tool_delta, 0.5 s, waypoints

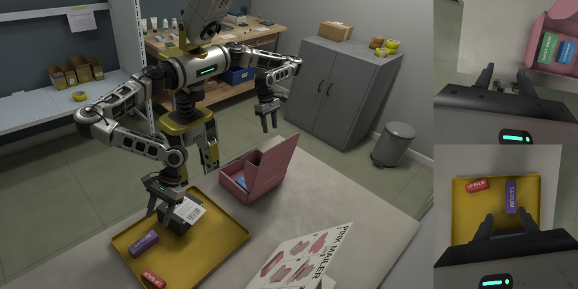R -155 718 522, -28 85 -44, -84 1 54, 55. L 266 682 985, 24 93 -29, -77 -1 -63, 50. Base. Camera 1684, 3 62 78, 100 -4 0

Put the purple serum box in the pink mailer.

R543517531490481519504 L500500500500500500500 B500500500
